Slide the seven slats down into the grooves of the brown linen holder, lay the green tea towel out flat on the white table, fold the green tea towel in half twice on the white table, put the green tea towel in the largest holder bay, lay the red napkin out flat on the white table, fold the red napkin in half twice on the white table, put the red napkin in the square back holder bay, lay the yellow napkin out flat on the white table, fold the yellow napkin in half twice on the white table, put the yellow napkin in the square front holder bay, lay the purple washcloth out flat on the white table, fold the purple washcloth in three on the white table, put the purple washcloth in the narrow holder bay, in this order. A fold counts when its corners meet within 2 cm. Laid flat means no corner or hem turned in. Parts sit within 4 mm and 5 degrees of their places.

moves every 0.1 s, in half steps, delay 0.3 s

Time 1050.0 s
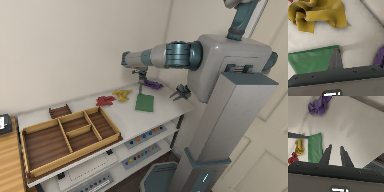C534 R586695542457582539580554474034e674662458 L515709571500600500508500600000e488600502

L502514501
L500510500
L501506498
hold
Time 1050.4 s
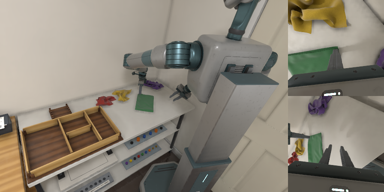C534 R586695542457582539580554474034e674662458 L515713572500600500508500600000e491603502

hold
hold
L501500498
L501496498
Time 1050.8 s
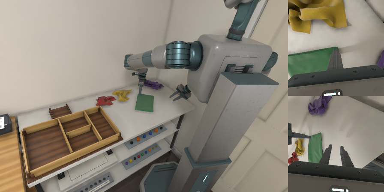C534 R586695542457582539580554474034e674662458 L515714573500600501508499600000e492603502

L501488498
L502478497
L502470497
L502464491
L501460483e472474497
L499458472e462470491
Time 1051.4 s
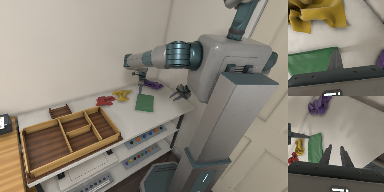C534 R586695542457582539580554474034e674662458 L515713573500600501508499600000e491603502

L499454459
L498454450
L498458453
L499468462
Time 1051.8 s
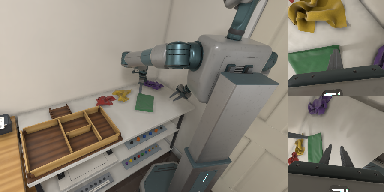C534 R586695542457582539580554474034e674663458 L515707571500600501508499600000e486598501

L501480476
hold
hold
hold
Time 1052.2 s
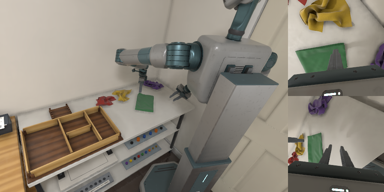C534 R586695542457582539580554474034e674663458 L515701564500600501508499600000e477594497

hold
hold
hold
hold
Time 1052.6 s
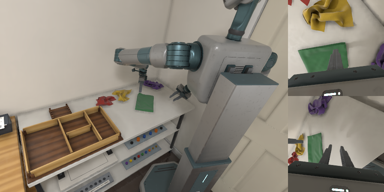C534 R586695542457582539580554474034e674663458 L515699562500600501508499600000e476593496

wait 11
L506500489500500500514
L511502476500500500523
L520508455500498500500
L529512439500498500516
L535516428500496500500
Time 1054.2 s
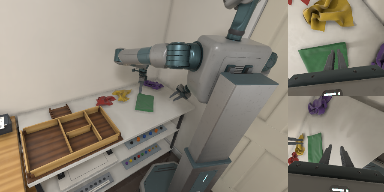C534 R586695542457582539580554474034e674663458 L515699561500600501508499600023e476593496

L537516425500498500516e486510479
L535516424500496500500e486510479
L535516424500496500513
L534516425
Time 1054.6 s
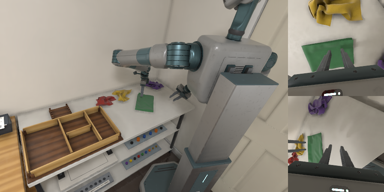C534 R586695542457582539580554474034e674663458 L520702552500600501506499600052e474595492

L529518432
L522520451
L515522471
L508526486
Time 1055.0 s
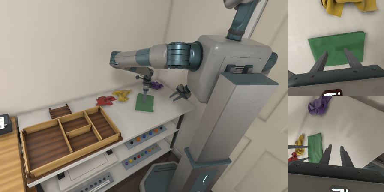C534 R586695542457582539580554474034e674663458 L525705540500600501505499600068e471597488

L505526494498500499505
L502526497
L501524498500500500497
L501520498
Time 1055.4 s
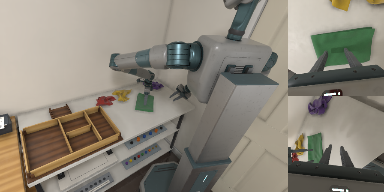C534 R586695542457582539580554474034e674663458 L528708535500600501505499600068e471600486

L501516498
hold
hold
hold
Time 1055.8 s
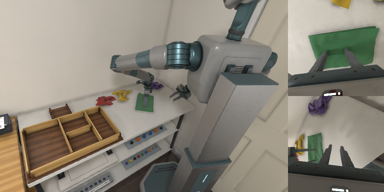C534 R586695542457582539580554474034e674663458 L528713535500600500504500600070e472602486

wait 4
L499498494500498500500
L497498488500496500500
L495498476500492500500
L492498464500490500500
L490498454500488500500
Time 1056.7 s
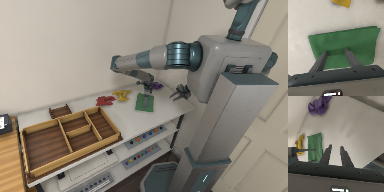C534 R586695542457582539580554474034e674663458 L528714534500600501504499600070e473603486

L486500446499488502500
L485500443499486502500e476496469
L485498441500486500500
L485498441500484500500
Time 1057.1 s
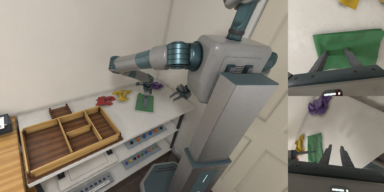C534 R586695542457582539580554474034e674663458 L526714530500600501499499600070e470603483

L485500441500484500500
L487500442500484500500
L485498443500486500500
L484498442499486502500
